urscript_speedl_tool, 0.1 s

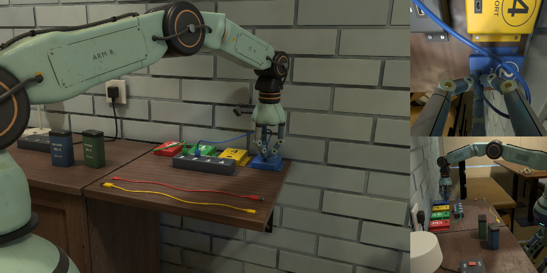R 182 309 977, 2 100 4, 78 -4 63, 1, tips 0 -9 147, 8 5 147, -6 3 147. Base. Camera 1159, 0 26 97, 100 -1 0

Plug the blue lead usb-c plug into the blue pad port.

speedl(in_tool([0.000, 0.000, 0.005, 0.00, 0.00, 0.00]), a=5)
rq_move(255)
set_thumb([0.000, 0.000, 0.000])
set_index([0.000, 0.000, 0.000])
set_middle([0.000, 0.000, 0.000])
set_base([0.000, 0.000, 0.00])
